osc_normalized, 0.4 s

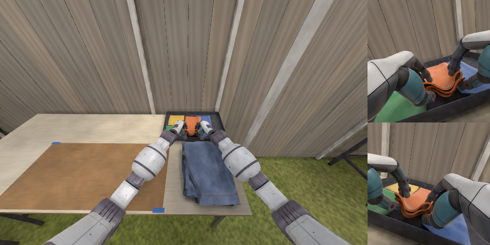R 794 -108 855, 39 39 -83, 91 0 42, 26, tips 21 35 153, 30 81 155, 6 82 154. L 798 -13 855, 39 -39 -83, -91 1 -42, 26, tips 21 -34 153, 30 -81 154, 6 -81 154. Base. Head 0 42. Camera 121 0 1549, 74 0 -67, 0 -100 0

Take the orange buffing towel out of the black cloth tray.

[-0.064, -0.005, 0.036, 0.000, 0.000, 0.000, 0.56, 0.000, 0.000, 0.000, 0.000, 0.000, 0.000, 0.000, 0.000, 0.000, -0.060, 0.006, 0.035, 0.000, 0.000, 0.000, 0.56, 0.000, 0.000, 0.000, 0.000, 0.000, 0.000, 0.000, 0.000, 0.000, 0.000, 0.000, 0.000, 0.000, 0.000]
